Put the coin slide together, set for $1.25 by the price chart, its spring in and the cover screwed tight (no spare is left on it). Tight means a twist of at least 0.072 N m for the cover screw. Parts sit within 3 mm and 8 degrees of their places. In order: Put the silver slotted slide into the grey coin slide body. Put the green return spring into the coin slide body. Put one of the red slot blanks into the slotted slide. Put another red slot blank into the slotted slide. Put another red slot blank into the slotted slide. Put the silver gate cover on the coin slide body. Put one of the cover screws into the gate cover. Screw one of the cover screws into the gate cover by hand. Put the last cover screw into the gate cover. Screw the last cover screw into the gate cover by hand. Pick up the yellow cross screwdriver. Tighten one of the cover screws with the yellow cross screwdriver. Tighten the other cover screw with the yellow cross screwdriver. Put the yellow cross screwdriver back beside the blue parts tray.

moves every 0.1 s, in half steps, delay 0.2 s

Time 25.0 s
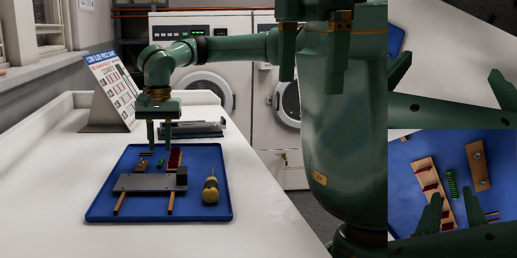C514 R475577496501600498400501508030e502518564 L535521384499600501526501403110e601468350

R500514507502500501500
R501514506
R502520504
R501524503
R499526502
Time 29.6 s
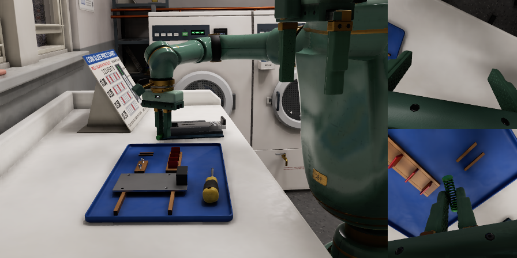C514 R476576524500600498414501551013e516518584 L535521384499600501526501403110e601468350

R505498570500538500500
R505496570500538500500
R504496572500538500500
R504496572500538500500
R504496572500536500500
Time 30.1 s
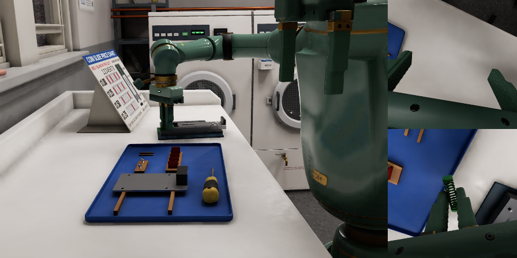C514 R477575544499600499439501579013e527517594 L535521384499600501526501403110e601468350

R505496570501536498500
R505496570503538499500
R503496569502538501500
R502498570500538500500
R504500567500534500500
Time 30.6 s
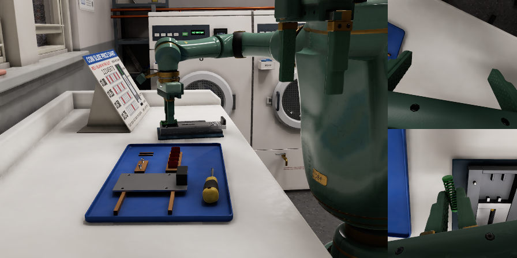C514 R479575562499600499468500595013e538516601 L535521384499600501526501403110e601468350

R501508553500522500500
R499514538
R498520529
R497520527502500501500
R498514518
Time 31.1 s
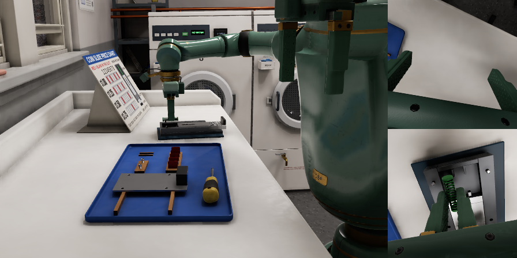C514 R479577576499600499488501599013e545516603 L535521384499600501526501403110e601468350

R500504507
hold
hold
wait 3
R499500497
hold
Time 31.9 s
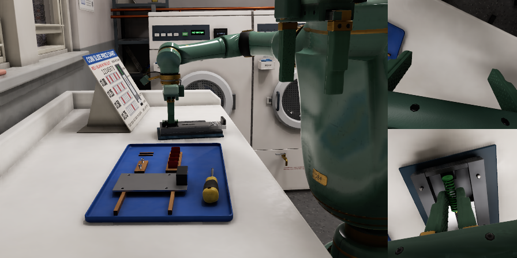C514 R478579579499600500488500599013e546516604 L535521384499600501526501403110e601468350

hold
hold
R502502501
R499504502
R499506502
R500506500
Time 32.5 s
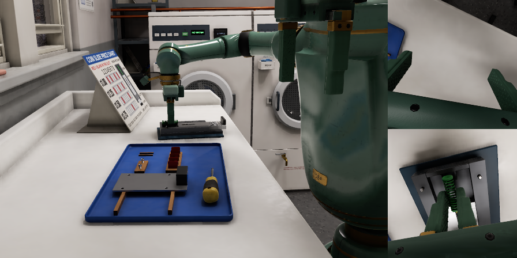C514 R478580579499600500488500599013e545516604 L535521384499600501526501403110e601468350

R502506501
R502506501
R502506501
R500506500
hold
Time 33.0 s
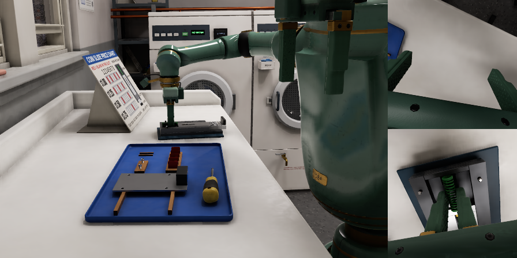C514 R478581579499600499488500599013e545516604 L535521384499600501526501403110e601468350

hold
hold
R501500498
R501504498
R501506498
R500506500
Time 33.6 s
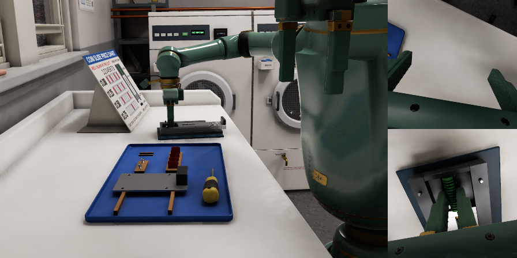C514 R478582579499600500488500599013e545516603 L535521384499600501526501403110e601468350

R500506500
R500506500
hold
hold
R500500500500500500515
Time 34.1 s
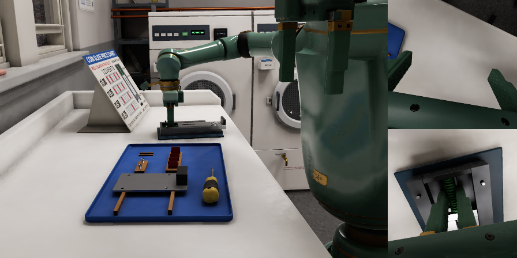C514 R478584579499600500488500599013e544516603 L535521384499600501526501403110e601468350

R502500501500500500507
R502500501500500500496
hold
R500494500500500500496
R502480501
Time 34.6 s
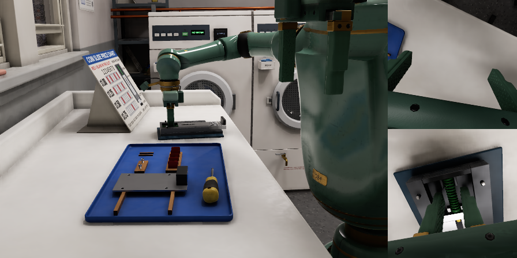C514 R478584579499600500488500599024e544517603 L535521384499600501526501403110e601468350

R503464499
R504456500
R503458499
R503476499
hold
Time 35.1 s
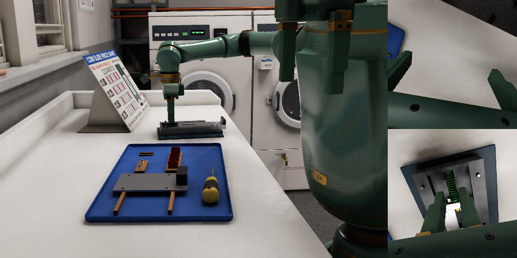C514 R479577579499600500488500599020e546516604 L535521384499600501526501403110e601468350

hold
R500498500
hold
R502498494500500500496
R505500463500502500500
R507500426500504500500
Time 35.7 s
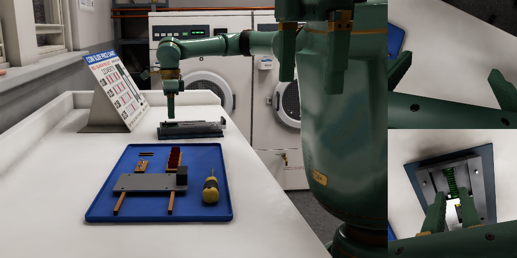C514 R479575579499600500488500599018e546515604 L535521384499600501526501403110e601468350

R510500407500506500500
R510500407500506500500
R510500407500506500500
R511502405498506499497e453502477
R511502405498506499500e451498473
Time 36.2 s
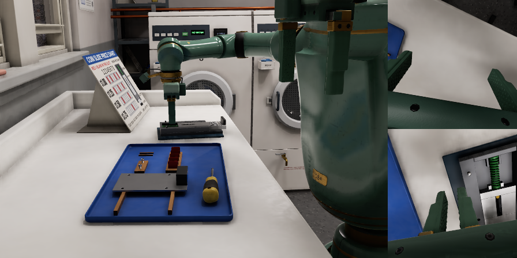C514 R480575561499600500492500600016e540517601 L535521384499600501526501403110e601468350

R510500407499506502500
R513500406500506500500
R511500405498506499500
R512502403498506499500
R514504409
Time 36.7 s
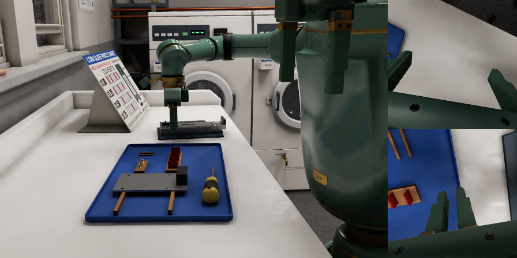C514 R483575537499600500498500600013e526518594 L535521384499600500526501403110e601468350

R508508436499502502500
R502514468
R501518484
R500518488
R501512491
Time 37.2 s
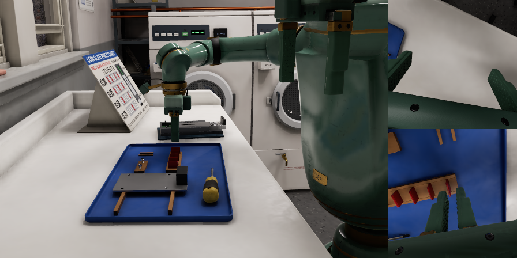C514 R485578518499600500501500600013e515521583 L535521384499600500526501403110e601468350

hold
hold
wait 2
R499506502
R500512504
R501516503
